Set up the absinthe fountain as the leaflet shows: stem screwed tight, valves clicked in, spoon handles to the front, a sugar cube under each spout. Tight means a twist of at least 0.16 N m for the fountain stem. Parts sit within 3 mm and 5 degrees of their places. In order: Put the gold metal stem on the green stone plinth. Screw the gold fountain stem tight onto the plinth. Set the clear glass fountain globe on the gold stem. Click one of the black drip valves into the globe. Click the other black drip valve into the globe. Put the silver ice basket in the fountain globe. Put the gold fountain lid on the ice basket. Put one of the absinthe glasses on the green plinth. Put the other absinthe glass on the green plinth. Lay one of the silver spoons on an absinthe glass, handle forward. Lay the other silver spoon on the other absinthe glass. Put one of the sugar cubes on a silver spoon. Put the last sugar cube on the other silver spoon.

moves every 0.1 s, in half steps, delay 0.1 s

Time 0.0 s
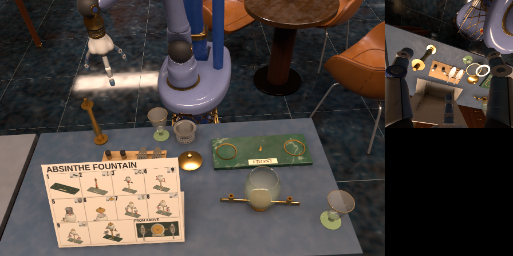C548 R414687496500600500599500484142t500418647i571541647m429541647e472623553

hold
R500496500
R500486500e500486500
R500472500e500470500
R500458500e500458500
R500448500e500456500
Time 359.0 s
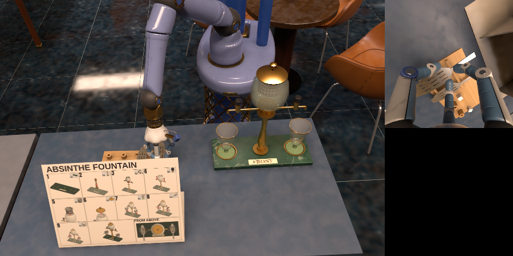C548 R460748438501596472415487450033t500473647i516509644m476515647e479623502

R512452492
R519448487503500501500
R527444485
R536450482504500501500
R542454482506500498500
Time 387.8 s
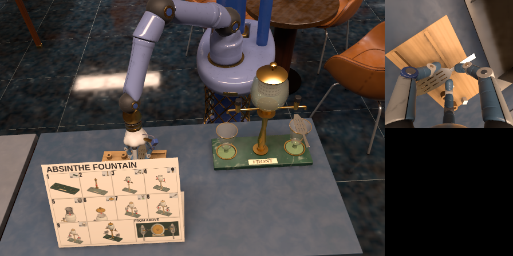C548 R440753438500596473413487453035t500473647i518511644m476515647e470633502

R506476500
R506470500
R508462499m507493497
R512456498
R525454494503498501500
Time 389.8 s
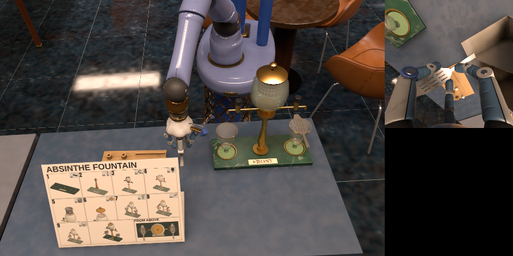C548 R485720427499600497415497447035t500473647i518511644m476515647e506613494

R566496520519498500500
R563496523519498500500e523502492
R563494523519498500500
R565494523517498501500
R566500520513500500500
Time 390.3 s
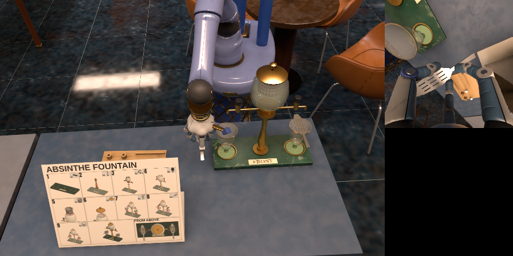C548 R504719433498599514416506446035t500473647i518511644m476515647e515612492

R565506518506500500500
R559510514
R552508512
R546506510502500499500
R535506509
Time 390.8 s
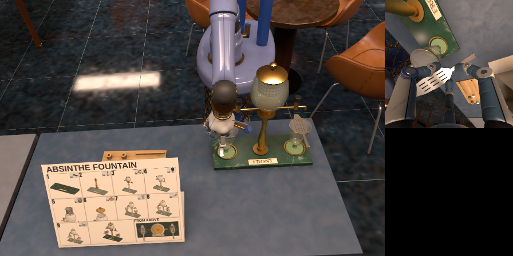C548 R520720437498598518416508446035t500473647i518511644m476515647e522611492

R525504506
R518502503
R509500501
R503500501
hold
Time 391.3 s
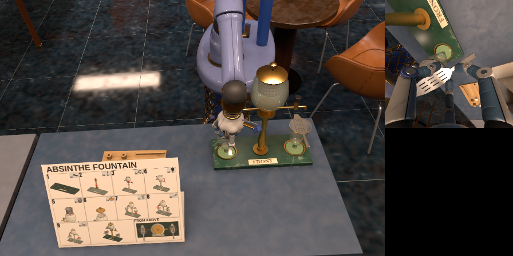C548 R525721439498598519416508446035t500473647i518511644m476515647e523611492

hold
R500500500
R501500502
R499502503
R499502504
R500502506
R501502508
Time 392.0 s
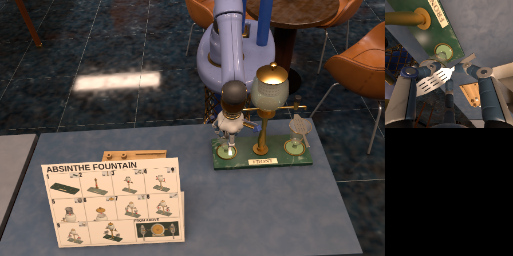C548 R525722439498598519416508446035t500473647i518511644m476515647e523611492

R499504509499502498500
R498504507
R500502506
R501502508
R501504508
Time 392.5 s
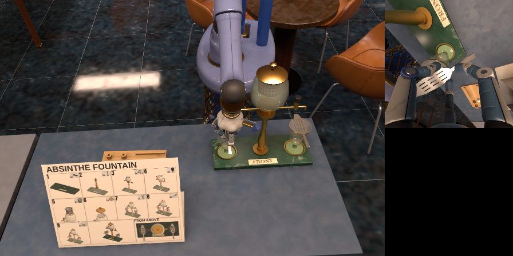C548 R525723441499598518416509447035t500473647i518511644m476515647e523610493

R499504509
R500504506
R500504506500502500500
R499506504
R499506503
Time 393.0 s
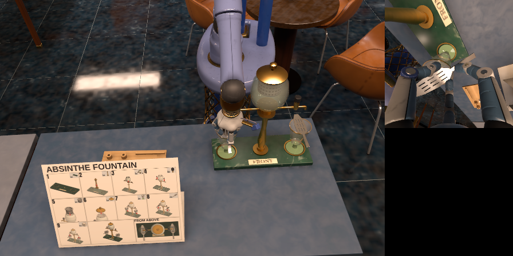C548 R525724443499598518415509448035t500473647i518511644m476515647e523610494

R500504500
R500504500
hold
hold
Rm506491497
hold
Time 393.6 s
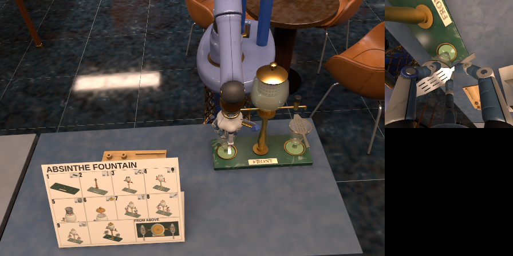C548 R525725443499598518415509448035t500473647i518511644m476515647e523610493

hold
hold
Rt500504498i501500500m505493497
Rt500504499i502501501m504494498
Rt500503499i503502501m503495498
Rm503496499
